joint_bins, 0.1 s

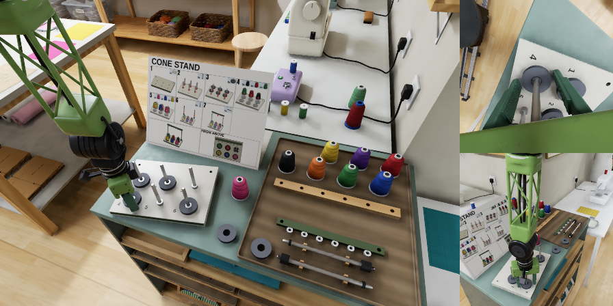R joints -19 56 121 1 4 -122, 694 224 28, 0 0 -100, 64 77 0, 61. Torso joints 855. Camera 435 -260 683, 60 34 -73, 44 -90 -6

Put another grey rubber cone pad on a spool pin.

128 125 128 128 131 128 151 128
